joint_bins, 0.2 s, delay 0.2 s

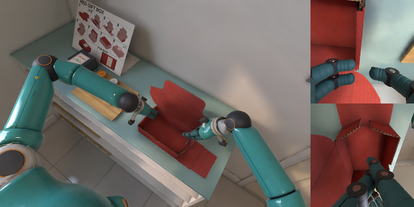R joints 101 60 -68 93 109 -71 -125, 536 -71 971, 1 46 -89, -100 2 -1, 0, tips 0 23 143, 12 16 157, -12 23 157. L joints 102 66 -80 121 60 -76 -4, 534 153 921, 51 1 -86, -3 100 0, 19, tips 0 19 130, 12 -18 130, -12 -18 131. Torso joints 431. Base. Camera 158 -110 1645, 49 29 -82, 59 -80 7

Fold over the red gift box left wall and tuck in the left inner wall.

91 135 137 126 146 151 89 0 128 128 128 128 128 128 128 128 128 132 121 133 91 175 113 89 39 128 128 128 128 128 128 128 128 128 128 128 128 128
